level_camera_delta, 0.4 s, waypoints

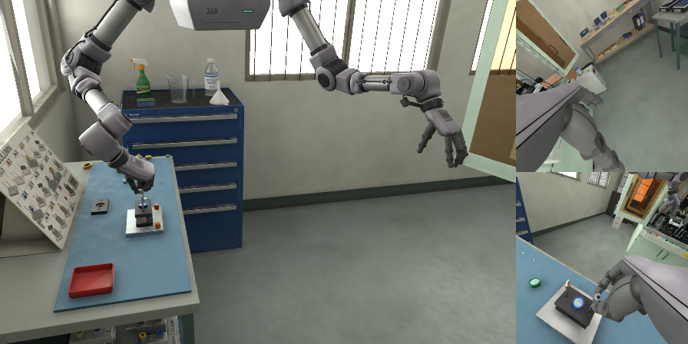R -333 555 1083, -12 96 23, 94 3 35, 2, tips 15 35 124, 21 59 125, 5 45 65, -12 42 57, -28 40 52. L 540 434 1115, 0 100 0, -49 0 87, 96, tips 15 12 123, 26 -105 124, 5 -106 125, -16 -106 122, -40 -102 103. Base. Camera 703, 1 41 91, 100 -3 0

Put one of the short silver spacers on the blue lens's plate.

R500533500500500500498t501506499i499494498m500500500r500501499l500501500 B500500500
